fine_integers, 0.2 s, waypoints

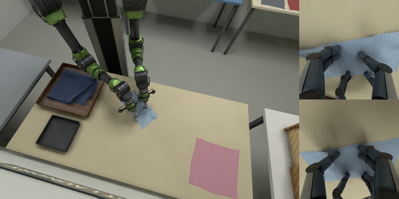R 489 167 18, -3 4 -100, -86 -51 1, 43, tips 0 -32 146, 12 29 146, -12 29 147. L 428 241 18, 2 -8 -100, 95 30 -1, 41, tips 0 30 145, 12 -29 147, -12 -29 146. Base. Camera 922 214 1016, -46 7 -88, 9 100 3
48867,16744,1788,-27105,15490,770,4324,0,-3165,14564,1151,2860,14633,-1152,2878,14670,42840,24073,1838,18224,24780,-873,4140,0,2962,14497,1151,-2878,14675,-1152,-2899,14649,0,0,0

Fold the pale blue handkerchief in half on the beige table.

48864,16703,1333,-27136,15521,798,4492,0,-3240,14591,1151,2935,14656,-1152,2915,14677,42856,24058,1408,18229,24786,-884,4186,0,2989,14502,1151,-2861,14678,-1151,-2934,14655,2,5,1
